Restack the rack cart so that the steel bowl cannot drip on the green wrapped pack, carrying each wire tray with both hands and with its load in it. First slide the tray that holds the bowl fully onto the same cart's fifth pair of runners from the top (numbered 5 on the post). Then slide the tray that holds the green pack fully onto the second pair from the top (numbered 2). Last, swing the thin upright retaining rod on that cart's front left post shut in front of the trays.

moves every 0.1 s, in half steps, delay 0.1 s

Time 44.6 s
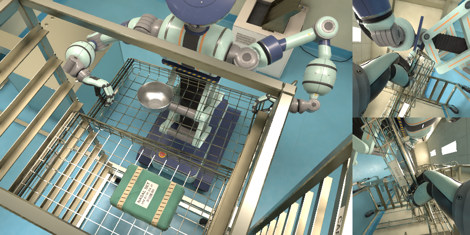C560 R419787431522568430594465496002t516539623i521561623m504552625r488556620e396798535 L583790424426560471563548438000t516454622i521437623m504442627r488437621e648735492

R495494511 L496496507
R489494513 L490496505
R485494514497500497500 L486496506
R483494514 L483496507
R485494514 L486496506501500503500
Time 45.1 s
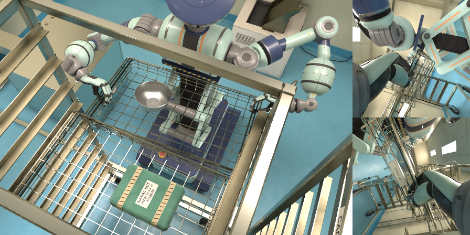C560 R416787432521568430594466495002t516539623i521560623m504552625r488556620e396798536 L580790424426560471563548438000t516454622i521437623m504442627r488437621e648735492

R489496515497500495500e500504492 L490496499502502501500
R495498515497502495500e502504494 L493498489504502501500
R500500513499504496500e502504494 L500498481504502501500
R505502510499504496500e500504492 L505498478504504501500
R506504508500502494500e500504492 L505498478504504499500
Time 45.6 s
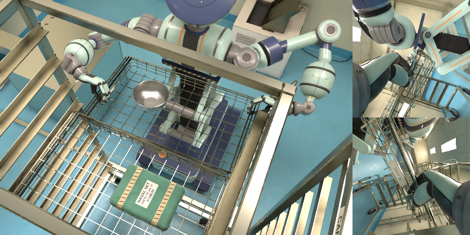C560 R414788434520569430593465492002t516539623i521560623m504552625r488556620e398798538 L577790422425561474561549438000t516454622i521437623m504442627r488437621e650735487

R504506508502502494500e499504489 L502500482504502499500
R503508505502502494500e496502486 L500500485506500500500
R501510503502500494500e495502484 L502500488506500500500
R500510500502498494500e491500481 L500502492507500498500
R497510495502498494500e489498476 L497502489507498498500
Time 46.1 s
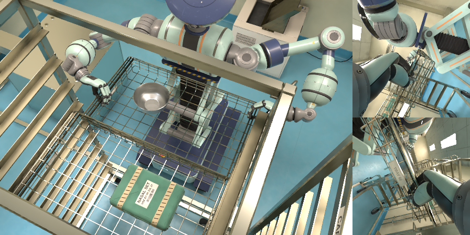C560 R415791434519572433592464488002t516539623i521560623m504552625r488556620e398799539 L578791417425563479560550438000t516454622i521437623m504442627r488437621e652737479

R493512487502500494500e488498471 L493504483507498498500
R490512480502500494500e486498464 L491504476
R487516475502498494500e484500457 L488508471504498499500
R486516472500498494500e486504452 L487510469506498500500
R486514471499500496500e490506451 L487510469
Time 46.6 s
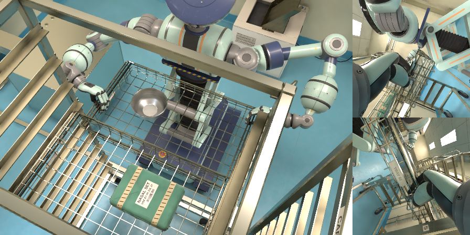C560 R412797428521575437591462486002t516539623i521560623m504552625r488556620e396798535 L575794411427566483561552440000t516454622i521437623m504442627r488437621e654738471

R487514473499500496500e492508451 L488510471504498499500
R490516478e495512455 L489512474
R492514485497498495500e500516460 L493512481
R497510495e503514470 L496510492502498501500
R501506504e505512478 L500508500
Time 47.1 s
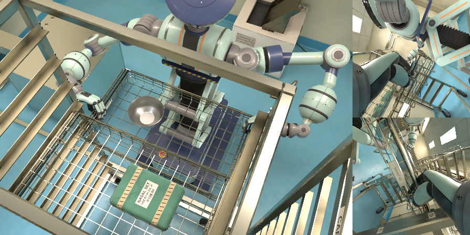C560 R409802421522576439591462485002t516539623i521560623m504552625r488556620e394798528 L572798404428567485561553441000t516454622i521437623m504442627r488437621e655741460

R502504507497500497500e503512482 L503506503
Re503512482
hold
Rr501493496 L501496503
hold
hold
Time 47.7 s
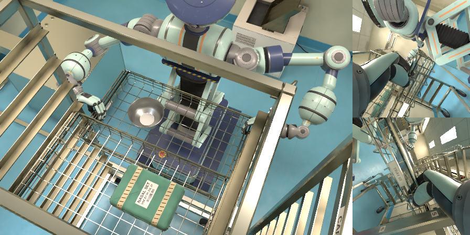C560 R409804421522576439591462484002t515539623i521560623m504552625r488556619e394799528 L572800403428568485562553442000t516454622i521437623m504442627r488437621e655742458

R498500506500500500500t501522490i500498499m501487491r500496498 L501494504
R495500509t500502499i500499500m500499499r500499500 L501492504
R491498510t500499500i500501500m501500500r500501500 L501490503
R489498509m502500500 L503488503
R487498508t500499500i500501500m501500499r500501500 L503488503
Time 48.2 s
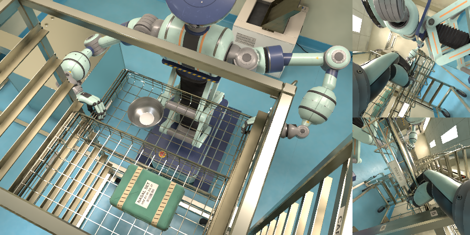C560 R408804422521577439591463484005t515538624i521561623m503554626r488557620e394798528 L571799403428568485562553441000t516454622i521437623m504442627r488437621e655741458

R488498513m501500499 L506490502
R499498529t500495500i500502500m501503499r500503500
R512500550498500499500t500490501i500509501m500510499r500508500e514510528 Li500503499r501508497
R524500570496500501500t500487500i500515501m500514498r500513500e525514548
R533502584t500487501i500520501m500518499r500514501e534516559 L505494504
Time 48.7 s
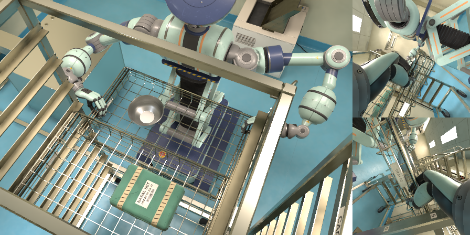C560 R409803428521576438591462484021t515531624i521571624m505563625r488564620e395798533 L571798403428568485561553441000t516454622i521437623m505441627r488436621e654741459

R538502587496498501500t500488500i500521499m500513500r500513501
R540500588496498501500t500489501i499520499m499510501r500511501
R539498583496498501500t500492500i500506500r500506500
R538498581496498501500i500495501
R528498563i500490501
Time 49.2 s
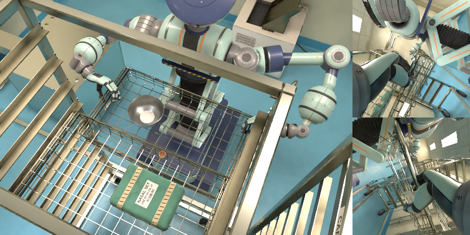C560 R418803449520574435592463486059t515514625i521596625m504580625r488581622e409803552 L571798404428568485562553442000t516454622i521437623m505441627r488436621e654741459

R520500544498500499500r500499500
R512500523i500496500
Ri500497500
hold
hold
hold
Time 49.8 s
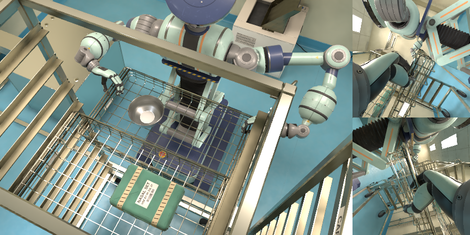C560 R422803456520573435592463486055t515513624i521586625m504581625r488581621e418805559 L571798404428568485562553442000t516454622i521437623m505441627r488436621e654741459

hold
R501498503i501499500
hold
Ri501500500
R501498503
hold
Rt500501500i499499500m500498500r500498500
R503498503t500505500m500495500r500495500
R506500502
R508500502m500495500r500495500
R508500502500502500500t500504500m500495500r500495500
R508500502m500495500r500495500
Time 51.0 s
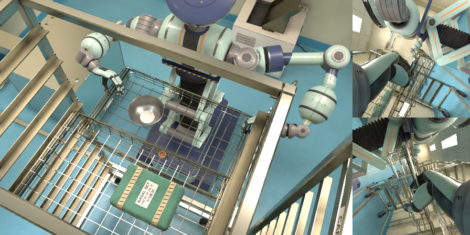C560 R422803456520573435592463486048t515517624i521585625m504576625r488576621e418805559 L571798404428568485562553442000t516454622i521437623m505441627r488436621e654741459

R508500500t500504500m500495500r500495500
R508500500t500504500m500495500r499495500
R506500502498502499500m500495500r499495500
R503500503t500504500m500495500r500495500
Rt499504500m500495500r500495500
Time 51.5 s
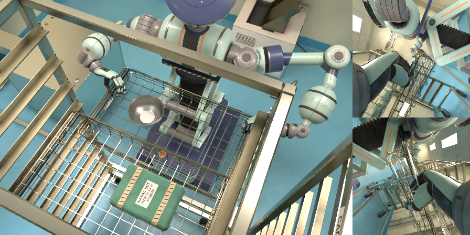C560 R424804455519573434592463485038t516523624i521585625m504568625r487567621e419806559 L571798403428568485562553442000t516454622i521437623m505441627r488436621e654741459

Rt499504500m500495500r500495500
Rt500504500m500495500r500495500
Rt500504500m500495500r500495500
Rt500504500m500495500r500495500
Rt500504500m500495500r500495500
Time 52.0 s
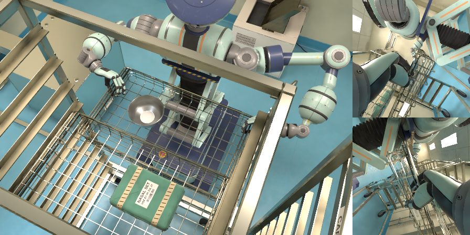C560 R424804455519573434591463485029t515529624i521585625m504560625r487560622e419806559 L571798403428568485562553442000t516454622i521437623m505441627r488436621e654741459

Rt500504500m500495500r500495500
R501496503t500504500m500495500r500495500
Rt500504500m500495500r500499500
R499496497t500504500 L502494501
R496496492500498500500t500507497i500495500m500497498r500509499 L501494496
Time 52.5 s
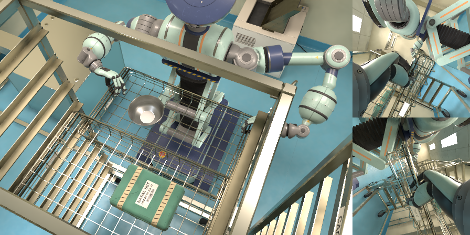C560 R424804455519573434592463485020t515534625i521585625m504553626r487554622e419806559 L571798404428568485562553442000t516454622i521437623m505441627r488436621e654741459

R491498481t502523490i500485499m501493495r500508499 L499494491502496501500
R487498469500498500500t504537480i500476496m501488492 L495494484502494501500
R480498452500498500500t504537478i500478495m502485491r500501500e440488444 L484494466
R473496439t504536479i500486496m503479489r501495498e434486431 L473496445499496502500
R470496430t505537478i500494499m505478488 L467496431
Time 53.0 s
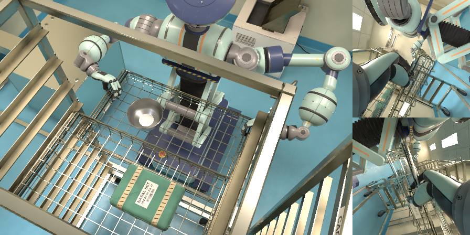C560 R422804450519573435592463486004t516541622i521567623m501554626r487562621e411804553 L571798400428568484563553443000t516454622i521437623m505442627r488436621e654742455

R470496430t505538478i500498501m504477488r501495499 L466496429
R471496432m503477487 L465494430
R470498434 L466496435
R473500439497498497500i500495499m502477485r500497499 L469496440
R477498447 L472496447
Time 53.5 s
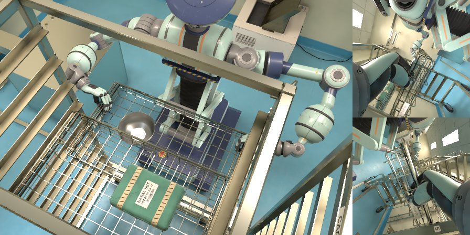C560 R413803430519574436592464486002t517542623i521564623m504553627r488558620e398799538 L562798381428568484563553443000t516454622i521437623m505442627r488436621e651748437

R485498462 L478494462
R492500479 L486494477
R500500494
Rt503537477i500496499m502476484r501496499 L497494501
hold
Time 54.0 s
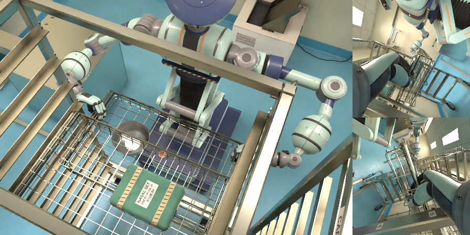C560 R408803420519574436592464486001t517542623i521563623m504553627r488558620e394798528 L557798371428568484563553443000t516454622i521437623m505442627r488436621e648751428

hold
R501498504t501520491i500499500m501487493r500498499 L501496503500500500500t501485493i500501499m500515492r500504498
R498498508t499500500i500501500m499500500r499500500 L503496503t500499500i500500501m500501500r500501500
R495496509t500499500m499500500r500501500 L506494502t500501500i500499500m500499500r500499500
R493496510m499500500r500501500 L508492502
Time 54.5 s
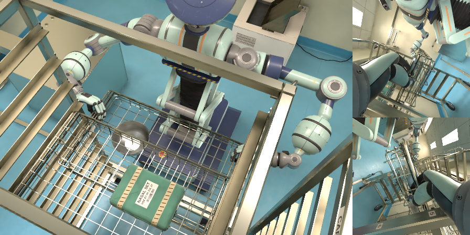C560 R408803420519574435592464486004t517540623i520564623m504555628r488558621e394798528 L557798371428568484563553443003t517456623i521436623m504440628r488436621e648751428

R492494512t500500499i500501500m500500499r500501499 L510492503t499499499i500499500m500500499r500498500
R491494514t500499500r500501499 L511490504t498499499
R499484525t500495500i500505501m501503498r500504499e501502496 L517484514t498502499i500497500m501499498r500495500
R508470542t499488501i500512502m501510498r500508500e503498511 L525476529t497514500i500490500m501494496r500491500
R520454565t499485501i501518502m501511495r500510500e505490531 L533472550501502498500t497520500i500483501m500491495r500489501
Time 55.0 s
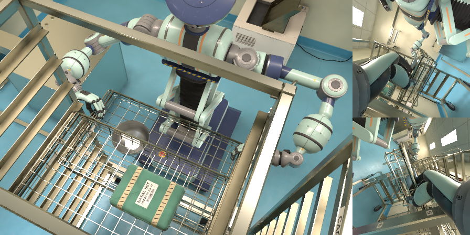C560 R407801423520573435592463487013t517537623i520569623m504561628r487565621e394798530 L559797372428568484563553443016t517463624i521431624m505433628r488432621e649750430

R529448580501500498500t499485501i501516501m501514495r501512500e509490545 L537474568506502495500t497522499i500479500m499488496r499488501e514492542
R538464587504498493500t499486501i500513501m500514498r500513500e519502546 L534486578511504493500t498521499i500485501m499490500r499488500
R545484590508496488500t499487500i500510500m500512501r500511500e530516545 L526498577513506492500t500514500i500490500m500491501r500488500
R547494590511496485500t500488500i500511500m499509502r500510500e538522545 L506508573513506492500t501507501i500493501m500491502r500489500
R551500591512494483500t500488500i500511500m500509501r500510500 L484514571513506493500t501505501i500492501m500490501r500489500
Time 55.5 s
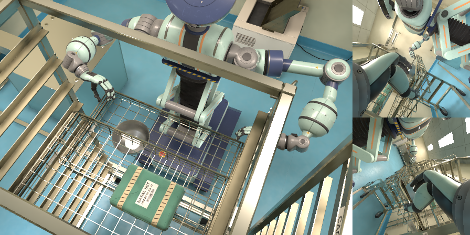C560 R416793443524574438590459486056t515515624i521592625m504581625r488583621e400798544 L567793390431572491564554445065t514493623i521406625m504419625r488413622e653746445

R558504583512494483500t500490500i500509500m500508501r500509500 L461520563510504495500i500494500m500492500
R567512567512494483500m500506500r500505500 L446524552508504496500i500498500r500497500
R578522533512494483500i500499500r500501500 L436524545506504495500t500501500i500502500
R587532502511494485500 L434526542505502497500i500500499r500502500
R586542479509496490500i500498500 L437534535i500499498r500503500
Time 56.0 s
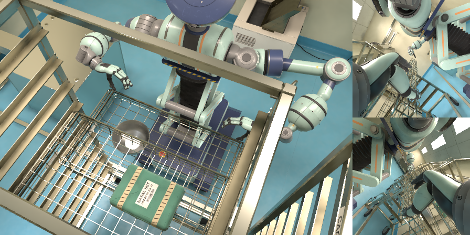C560 R431795459536576446585449485078t515504624i521602625m504591625r488592621e414805556 L556798403434575498565555447076t515497624i521403627m504409625r487404622e653745445

R580546471506498494500i500498500e496516474 L437540526502500501500i500496498r500503500
R561542460i500498500e486520458 L445534508i500498498r500503500
R534534452i500498500e473516445 L454524488i500502499
R507520452i500498500 L463512470496498499500i500504500
R487506456497498501500i500497500 L471500459492496498500i500504500
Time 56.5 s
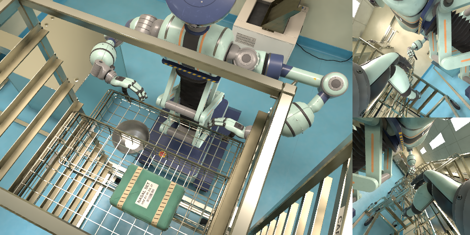C560 R448806450541576450582445484076t515503624i521598626m504591625r488592621e414808552 L541807407435576500565556448076t515497624i521403625m504409625r488408622e650750432

R472498449495502511500i500497500 L474494444483492493500i500503500
R465496437492508520500i500497500 L471494432474488490500i500503500r498500500
R463496430488512526500i500498500r498498501 L468494427468486488500i500503500
R465496430487512527500 L470494428468486488500r497501500
R467494431487512527500t500501500r499499500e468496427 L472492430468484488500
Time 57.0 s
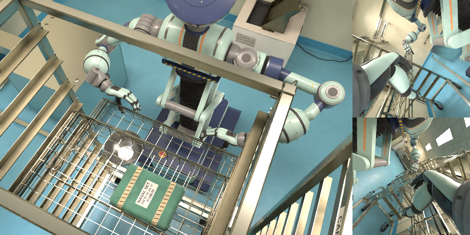C560 R441807433528578444588456484074t515503624i521593626m504591625r488592621e405807539 L532807390442579480572539443073t515497624i521409625m504409625r489408621e646753423

R467494431487512527500t499506500i500498500m500498500e475500427 L470492434469484490500
R469494432487514527500t499510500i500495500m500497500e482502431 L472494437469482490500
R469496432487516527500t498507500 L473496439469482490500
R472496437485516527500t499502500i500496500m500499500 L474496444471482491500r498502501
R473496439486514525500t499496500i500499500m500501500 L474496448473482492500
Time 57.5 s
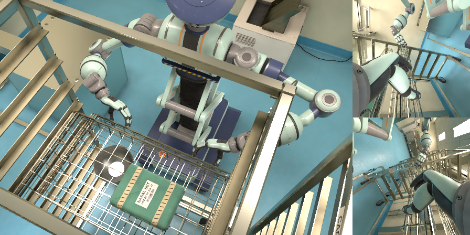C560 R431806414502575434594477476062t516512624i521589626m504588625r489593621e399805525 L525805372453574451583517446073t515497624i521409625m504409625r487408621e641755415

R477496447489512522500t500493500m500501500r499496501 L478496451475484494500r499502500
R479498454491512516500t500492500i500503500m500502500r498498501 L478498455476484495500e466506456
R487498469493510510500 L485498468485488495500
R493498481496506507500 L489496482490492497500
R501496504 L501496503494496498500
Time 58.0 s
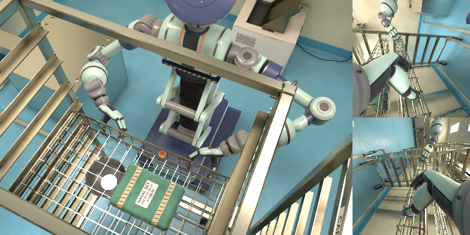C560 R426805402485568429595489469071t515504625i521590626m504590625r488591622e398807515 L520804361463566434589504454073t515497624i521409625m504409625r487410621e635756407

R511494526499502502500 L509494524
R519482548501508496500 L520484542504496501500r501499500
R520470557505514491500r500501500 L528474553510490503500
R513464544511520487500 L523466539516486503500
R502462521511526485500r501501500 L514462515520482502500
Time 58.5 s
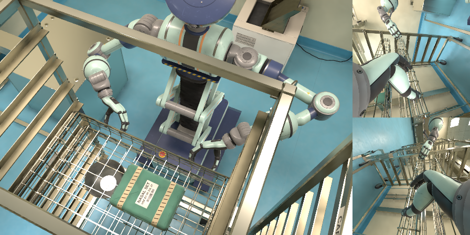C560 R429801410481570431592488462073t515503625i521591626m504590625r487591622e398805521 L524801368467567433592505460073t515497624i521409625m504409625r487409621e639755412

R494460505512528483500 L507460498524480503500
R491460501514528483500 L506460494524478505500
R492460504514528483500 L508460494524478505500
R494460506512528483500 L508460496522478503500
R492462504512528483500 L508460494522480503500
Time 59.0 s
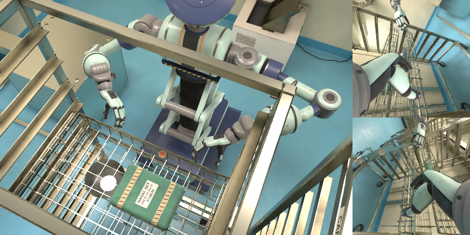C560 R427791412476580445577481439073t515503624i521591626m504590625r488592622e395803515 L527791367476579443597514480073t515497624i521409625m504409625r487409621e640753414

R491464503512526483500 L506462494522480505500
R493470502511520487500 L506470495518484503500
R497480503507514492500 L504478499510490501500
R499490504503508497500 L504490501504496501500
L502496501502498501500
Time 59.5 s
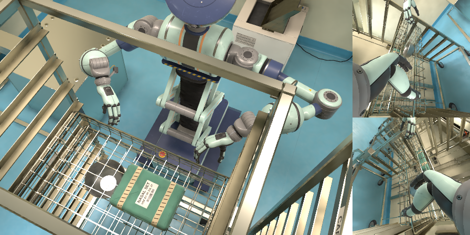C560 R425784413477587457561478424073t515503624i521591626m504590625r488592622e393800506 L528784366482586453598518495073t515497624i521409625m504409625r487409621e639752412

hold
R501498503
hold
R501492503e502496492 L501492503e488494484
R501482503e502484492 L501480503e488482484
R501466503e502470492 L501466503e488468484
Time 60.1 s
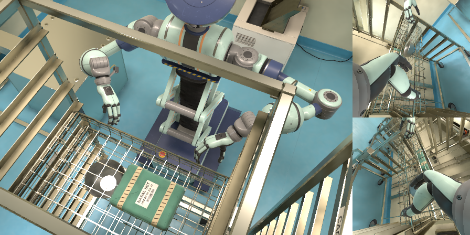C560 R425784413477587457561478424073t515503624i521591626m504590625r488592622e393799506 L528784366482587453598518496073t515497624i521409625m504409625r487409621e639751412

R501454504e504460489 L501456503e488460484
R499444504e500454485 L501444503e488454484
R501446503e501456484 L501446503e486456483
R501450503e500458485 L501450503e486458483
R501456503e504460489 L501456503e486460483
